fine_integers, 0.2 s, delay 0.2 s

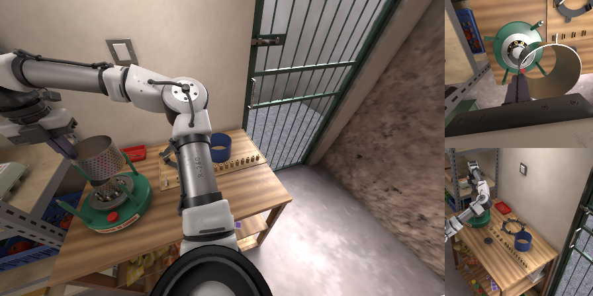R 612 363 318, 0 -1 -100, 24 -97 1, 2. Base. Camera 252 -13 616, 72 -12 -68, -16 -99 0
61206,36256,31788,31051,3822,-46,168,0,0,0

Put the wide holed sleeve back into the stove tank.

61170,41026,23588,31113,3821,117,23,2,-3,-2
